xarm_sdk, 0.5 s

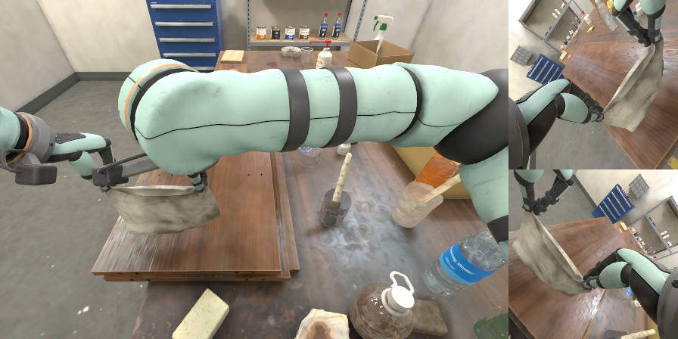R 474 86 210, 0 0 -100, 98 18 0, 0, tips 13 34 106, 19 44 106, 5 41 106. L 478 237 210, 0 0 -100, -97 24 0, 0, tips 12 -33 105, 18 -41 105, 5 -40 105. Camera 220 0 481, 73 -2 -69, -2 -100 1
right.set_servo_cartesian([473.8, 85.6, 210.2, -179.9, 0.1, 100.3])
right.set_gripper_position(0)
right.move_thumb(13.2, 34.5, 105.9)
right.move_index(18.6, 43.6, 106.0)
right.move_middle(5.1, 40.9, 105.9)
left.set_servo_cartesian([477.9, 236.8, 210.1, 179.9, 0.1, -103.7])
left.set_gripper_position(0)
left.move_thumb(11.7, -33.4, 105.4)
left.move_index(17.7, -40.9, 105.1)
left.move_middle(5.1, -39.9, 105.3)

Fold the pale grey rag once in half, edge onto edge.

right.set_servo_cartesian([475.0, 84.5, 226.3, -179.9, 0.1, 101.8])
right.set_gripper_position(2)
right.move_thumb(15.2, 60.2, 95.7)
right.move_index(16.0, 26.7, 98.4)
right.move_middle(4.2, 32.6, 101.8)
left.set_servo_cartesian([475.0, 236.8, 225.5, 179.8, 0.0, -101.9])
left.move_thumb(15.3, -58.6, 94.3)
left.move_index(15.9, -25.7, 97.6)
left.move_middle(4.5, -32.1, 100.9)
